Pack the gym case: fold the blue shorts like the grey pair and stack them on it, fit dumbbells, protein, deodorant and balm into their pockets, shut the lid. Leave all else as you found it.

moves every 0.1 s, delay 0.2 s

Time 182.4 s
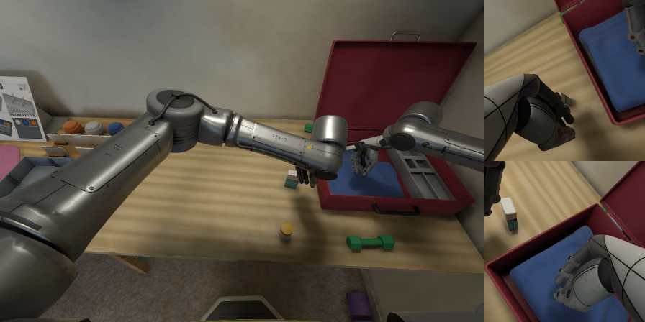C550 R596636356507593463467537587004t517540635i525561635m507561636r488561631e644561276 L552636343511592463514462409004t517459634i525439635m506439635r489439631e461562328 E498550

E380457
E388460
E413468
E448481
hold
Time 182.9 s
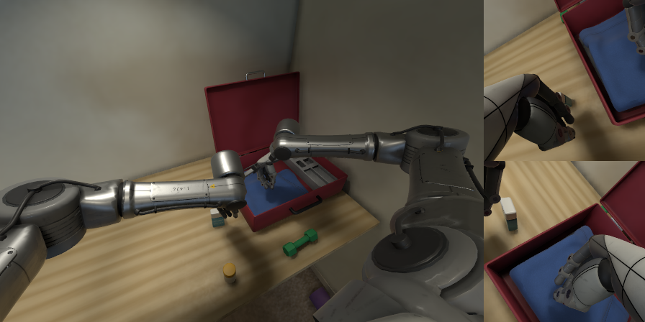C538 R515641386525593472426537557004t517540635i525561635m507561636r488561631e597565343 L484640352529592474560462430004t517459634i525439635m506439635r489439631e415566290 E466538

hold
hold
hold
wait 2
R501498498t500498500i500502500m500502499r500502500 L499497498501500500500t500503500i500497500m500497500r500497500
R502498497501501500500t499495499i500506500m500506499r500506500 L497495498502500499500t499506500i500494500m500494500r500494500
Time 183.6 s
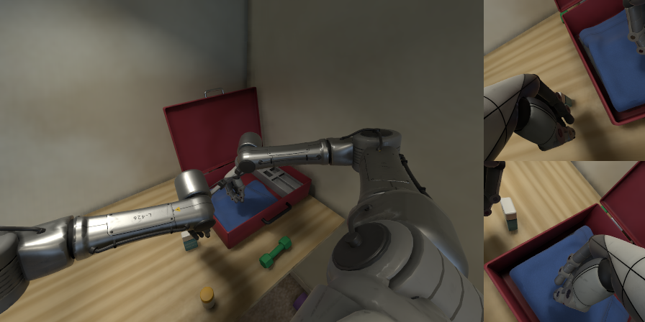C536 R494642386528593476420537547004t517540635i525561635m507561636r488561631e581567354 L468641348532592478569462438004t517459634i525439635m506439635r489439631e407567279 E459536

R502496496502501501500t499491500i500509500m500509500r500509500 L495493498503499498500t498510500i500491500m500490500r500491500
R503495495502501502500t498489500i500511500m500511500r500511500 L493490498504498497500t498511500i500489501m500489501r500489500
R506495493502502502500t498489500i500511500m500511500r500511500 L490487498506498496500t498511500i500488501m500489501r500489500
R508494492503503502500t498490500i500510500m500511500r500510500 L488485498507498495500t498511500i500488500m500489500r500489500
R509493490504503503500t499493500 L485482499509498494500t498511500i500489500m500489500r500489500
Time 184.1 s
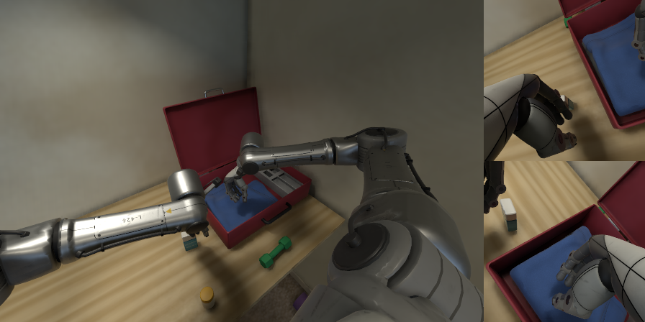C536 R496641385526594477420534549024t515530634i525571635m507571635r488572631e583565353 L465638348535592484568463437025t515470634i525429635m506428635r489428631e403567277 E459536

R511493488505504503500 L483479499510497493500t498512500i500489500m500489500r500489500
R513494486506505503500m500501500 L482476500512497492500i500492500m500491500r500491500
R514496484506505504500i500501500 L482475502513497492500
R514498484505504505500 L483476505513496492500e478504481
R515499484505504505500 L485479507513496491500
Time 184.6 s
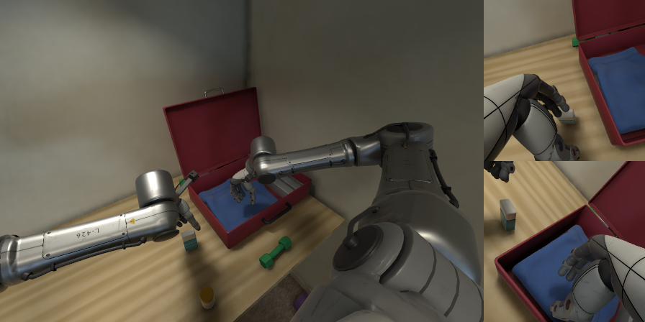C536 R501638380519597484422525558041t514522634i525579635m507580635r488580631e592560348 L457627350546589503567467434057t513486634i525412636m506412636r489412631e390568268 E459536

R516501483504504504500 L487480510513496491500
R516502482504504504500 L488482511513496491500
R516503481504504505500 L488482512513496491500
R517503480505503505500 L487482512513496491500
R518504479505503505500 L487482514513496491500
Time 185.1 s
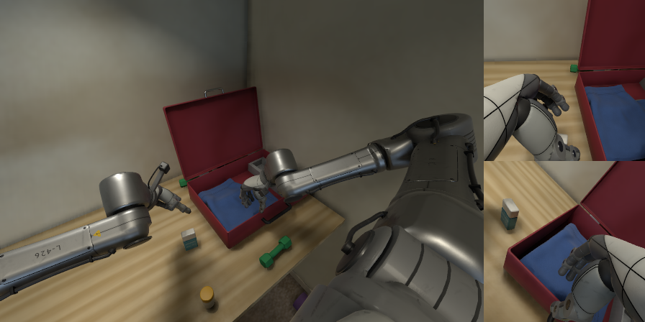C536 R509638372510599492425513565042t514522634i525580635m507580635r488580631e603552341 L450615356558577526567473431059t512487634i525412635m506411636r489411631e380572258 E459536

R517506479504504505500 L488483515514496491500e498519489
R516506480504504505500 L488485516514496491500
R515506482504503504500 L487486516513496491500
R514507483504503504500 L486486517513496491500
R513508485504503505500 L486486518514496491500
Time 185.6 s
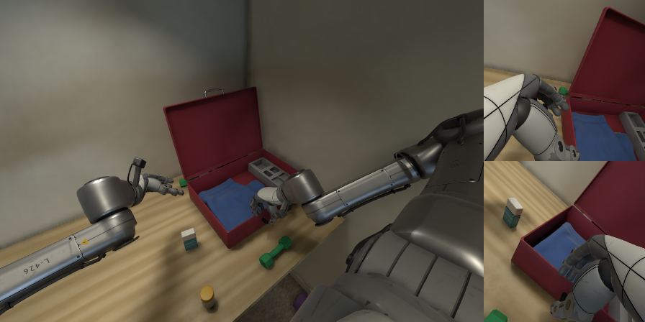C536 R517641362500600500429500570042t514522634i525580635m507580635r488580631e611546332 L444606366567558547568478430059t512487634i525412635m506411636r489411631e377581251 E459536

R513509487504502504500 L486487520514496490500
R512511488503502503500 L486488521514496490500e517527499
R510514488503502502500e512522484 L485489522514495491500e512516499
R509517488503501502500 L486490521514495491500e525528503
R507518489502500503500 L487491521513496491500
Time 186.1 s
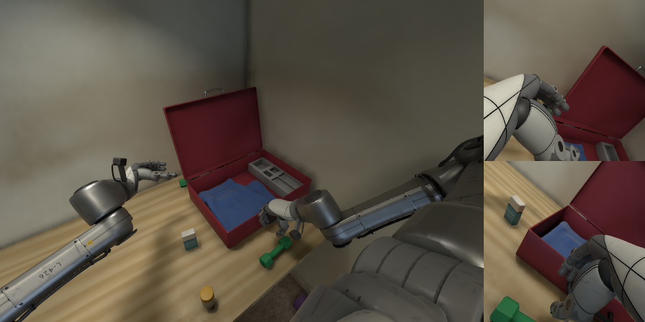C536 R523646356493600507432490573042t514522634i525580635m507580635r488580631e618552323 L436598377571533562570484430059t512487634i525412635m506411636r489411631e382594249 E459536

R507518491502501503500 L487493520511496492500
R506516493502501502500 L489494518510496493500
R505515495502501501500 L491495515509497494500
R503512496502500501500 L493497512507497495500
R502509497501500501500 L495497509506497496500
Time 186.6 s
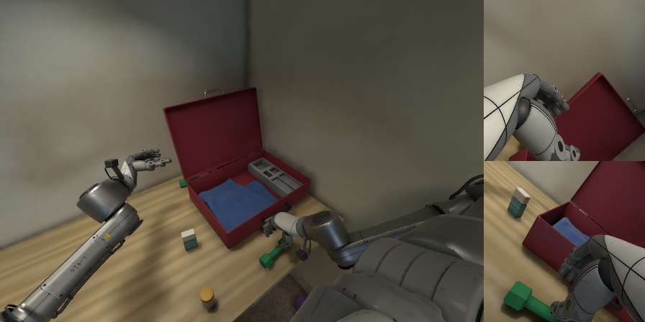C536 R527656352489599512434484573042t514522634i525580635m507580635r488580631e624567313 L429593389570510571572488431059t512487634i525412635m506411636r489411631e394606251 E459536

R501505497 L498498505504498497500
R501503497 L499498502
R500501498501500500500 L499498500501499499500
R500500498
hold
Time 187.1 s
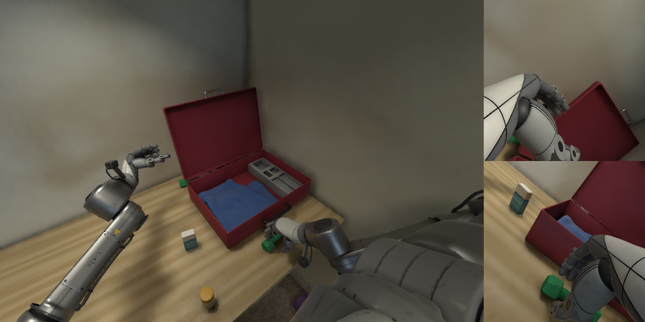C536 R527660351488598513434483573042t514522634i525580635m507580635r488580631e625573308 L427592393568502573573490433059t512487634i525412635m506411636r489411631e403611254 E459536

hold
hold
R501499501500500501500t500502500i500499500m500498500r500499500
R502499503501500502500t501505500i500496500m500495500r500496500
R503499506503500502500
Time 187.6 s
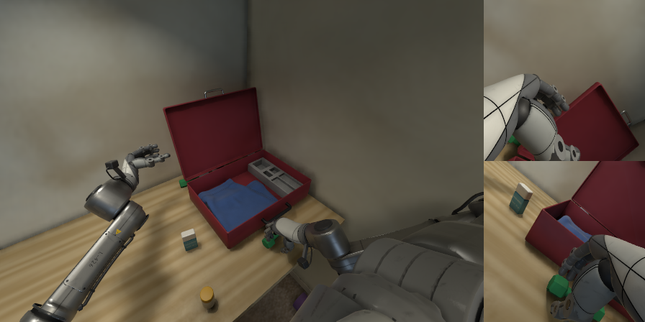C536 R527660351488598514434482573042t514522634i525580635m507580635r488580631e625574307 L427592393568501574573490433059t512487634i525412635m506411636r489411631e404611254 E459536

R504499509504500503500i500496500m500496500r500496500
R505500512505500504500t500504499m500499500e503513485
R506501514505500505500t501512497i500494499m500497499
R506501514506500506500t500499500i500501500m500499500
R506500514506499505500t500505499i500497499m500498499
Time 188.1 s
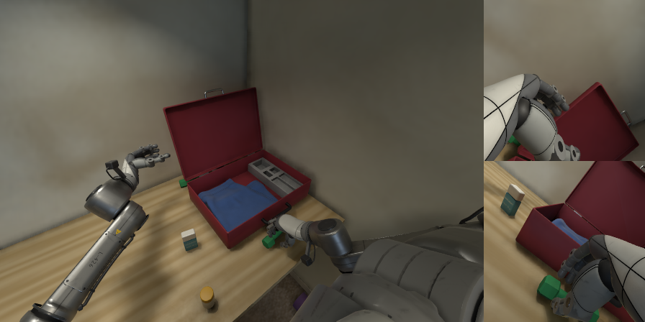C536 R529660356483597519435474572031t515528634i525575635m507575635r488575631e627577302 L427592393568501574573490433059t512487634i525412635m506411636r489411631e404611254 E459536

R507501515505499504500t499494502i500502501m500501501
R506504516505500504500
R505508513504501504500
R503511509504500504500
R501513504
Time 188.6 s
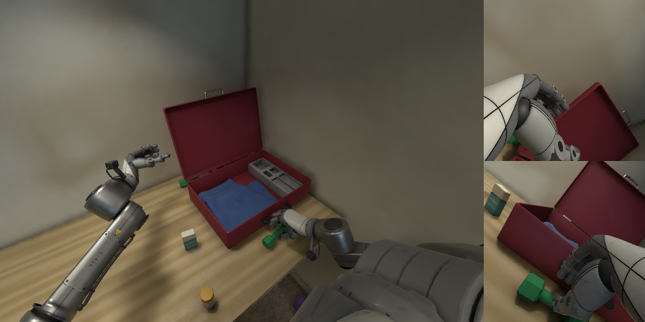C536 R532662366474593528437462568030t515528634i525574636m507574636r488575631e627590290 L427592393568501574573490433059t512487634i525412635m506411636r489411631e404611254 E459536

R500513500
R500509499
R500506499
Rm500501500
R500500500
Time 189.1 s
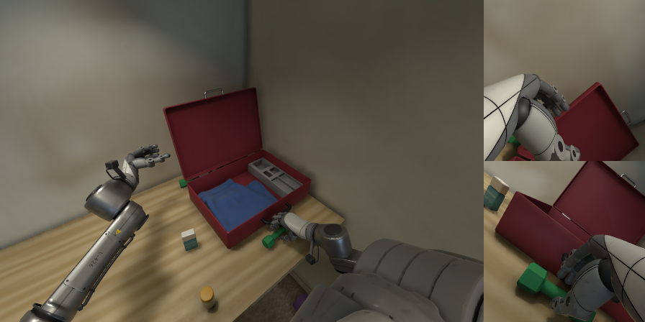C536 R533668368472591530439459567030t515528635i525574636m507573635r488575631e622602281 L427592393568501574573490433059t512487634i525412635m506411636r489411631e404611254 E459536

Rm500502500
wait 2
R499500499m500503501
R499501499m500504501
R499503499
R499505500
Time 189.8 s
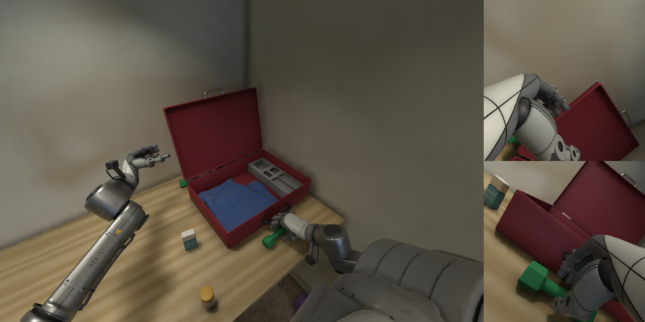C536 R533669368472591530439458567030t515528635i525574636m507572635r488575631e622603281 L427592393568501574573490433059t512487634i525412635m506411636r489411631e404611255 E459536

R499505500m500504501
R499504499m500505501
R499503499499500499500
R500503499
R501503499499500498500m500505501
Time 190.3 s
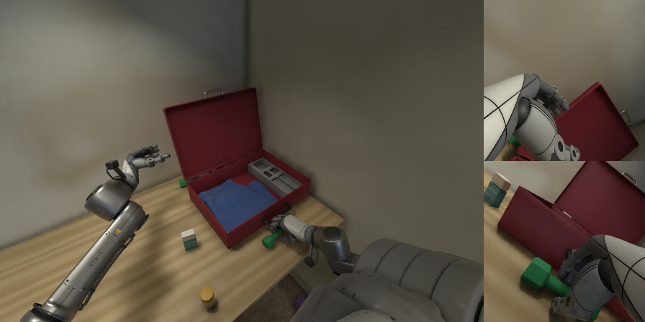C536 R533671368471591530439458567030t515528635i525574636m507573635r488575631e620606280 L427592393568501574573490433059t512487634i525412635m506411636r489411631e404611255 E459536

R501503498
R502502497498500498500
R502502496
R502502496498500498500i500497499m499501500
R503502496498500498500m500499500
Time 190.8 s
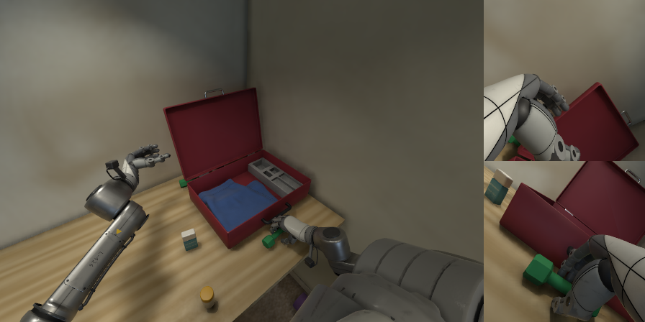C536 R534672367474592529438461568033t515528635i525577636m507577636r488575631e621604281 L427592393568501574573490433059t512487634i525412635m506411636r489411631e404611255 E459536

R503502496i500495499r500498500
R502502496498500499500i500493499m500496500
R502502496i500492499
R502502496i499491499m500494499r500496500
Ri499490498m500493498
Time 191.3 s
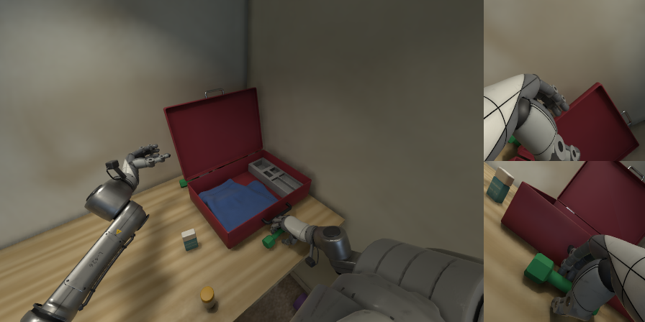C536 R534672367475593528437463568035t515527635i525579636m507579636r488577632e623601283 L427592393568501574573490433059t512487634i525412635m506411636r489411631e404611254 E459536

Ri499490498m500492498r501496500
Ri499490498r501496499
Ri499490498m499493498
Rm499493498r500497499
Rm500493498
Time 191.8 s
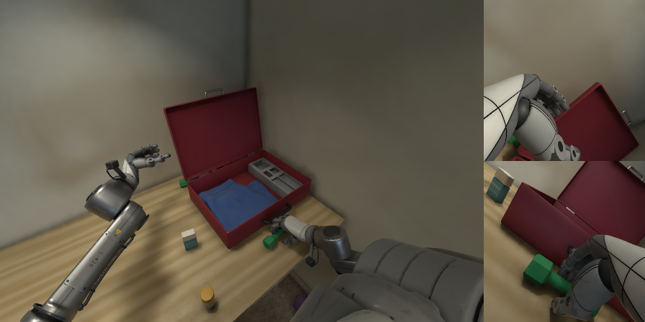C536 R534672366475593528437463568033t515527635i525576636m507576636r489575631e623601284 L427592393568501574573490433059t512487634i525412635m506411636r489411631e404611254 E459536

Ri499491498m500493499
hold
Rm500493499
Rt500499500m500494499r499500500
R503504496t499496500i499496499m500498499r499504501
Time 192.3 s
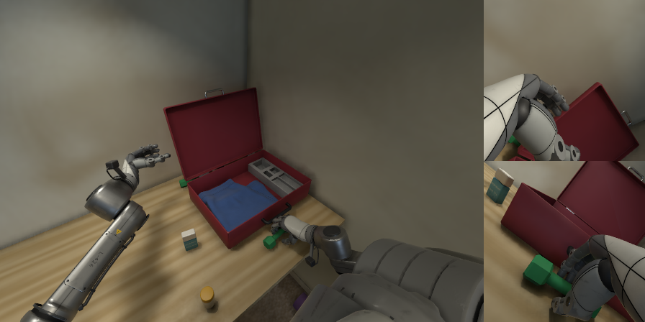C536 R534672367475593528437463568031t515527635i525574635m506575635r489573631e623601284 L427592393568501574573490433059t512487634i525412635m506411636r489411631e404611255 E459536

R503503496498500498500t499492499i499500499m500503499r500509501
R503500495496500497500t498490500i500506500m500507499r500511501
R504497495495500497500t498489499i500510500m500511499r500514500
R504494495495500496500t498489500i500513500m499515499r500512499e507471527
R503493495496500496500t498489500i500516500m500516500r500512499e505470529
R502494495496500496500t498489500i500515500m500513501r500510500
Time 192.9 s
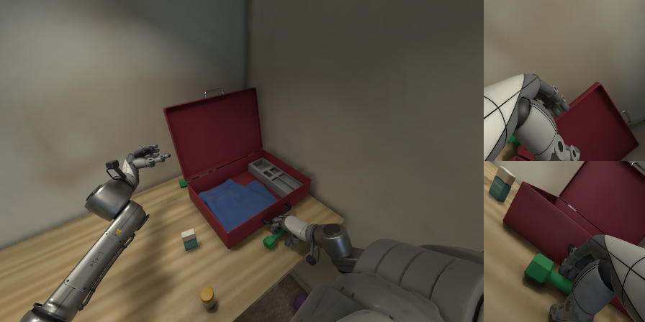C536 R535672365478595524436467570049t513517634i525582635m507583635r488585632e625595289 L427592393568501574573490433059t512487634i525412635m506411636r489411631e404611254 E459536

R502495495495500496500t498489500i500512500m500511501r500511500
R503496495495500496500t498489499i500510500m500514500r500511500
R504497494496500495500t498489499i500510500m500517499r500511500
R504497494496500495500t499491499i500506500m500517498r500508500
R504496495495500496500i500504500m500513499
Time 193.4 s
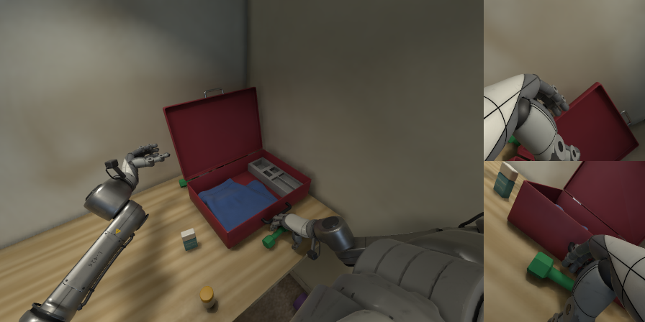C536 R537669363485598516435478572086t510500634i525603635m506601636r488603631e626579301 L427592393568501574573490433059t512487634i525412635m506411636r489411631e404611254 E459536

R504496495495500496500m500509499
R503497495495500495500
R502498496496499495500m500499500
R502498497496499496500m500493501
R501499499497500497500m500492501
